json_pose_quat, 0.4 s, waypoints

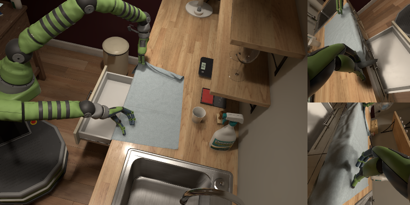R 561 549 928, 60 32 -73, -42 90 5, 52, tips 15 7 146, 23 74 144, 6 75 144. L 179 873 938, -13 24 -96, -81 54 25, 30, tips 15 -19 147, 23 -63 144, 6 -64 143. Camera 1200 160 2098, -48 40 -79, 54 84 10
{"right": {"position": [0.561, 0.549, 0.928], "rotation": [0.354, -0.193, 0.910, 0.102], "gripper": 0.052, "thumb": [0.015, 0.007, 0.146], "index": [0.023, 0.074, 0.144], "middle": [0.006, 0.075, 0.144]}, "left": {"position": [0.179, 0.873, 0.938], "rotation": [0.002, 0.460, -0.877, -0.139], "gripper": 0.030, "thumb": [0.015, -0.019, 0.147], "index": [0.023, -0.063, 0.144], "middle": [0.006, -0.064, 0.143]}}

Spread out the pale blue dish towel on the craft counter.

{"right": {"middle": [0.006, 0.074, 0.144]}, "left": {"position": [0.176, 0.876, 0.938], "rotation": [-0.001, 0.462, -0.874, -0.148], "thumb": [0.015, -0.018, 0.146], "index": [0.023, -0.064, 0.144]}}
